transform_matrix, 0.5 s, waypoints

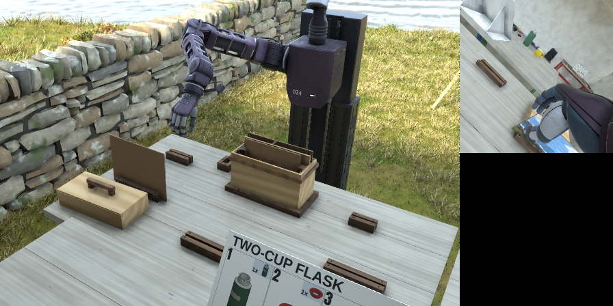R 585 -200 242, 8 0 -100, 100 4 8, 30, tips 12 18 104, 18 61 105, 4 61 105, -10 61 102, -24 63 91. Base. Camera 1618 580 893, -75 -45 -49, -52 85 1
matrix: -0.039 0.996 0.082 0.585 0.999 0.039 0.003 -0.200 0.000 0.082 -0.997 0.242; gripper: 0.030; thumb: 0.012 0.018 0.104; index: 0.018 0.061 0.105; middle: 0.004 0.061 0.105; ring: -0.010 0.061 0.102; little: -0.024 0.063 0.091
base: 0.000 0.000 0.000

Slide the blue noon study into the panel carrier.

matrix: -0.003 0.996 0.087 0.650 1.000 0.003 0.001 -0.352 0.001 0.087 -0.996 0.222; little: -0.023 0.063 0.091
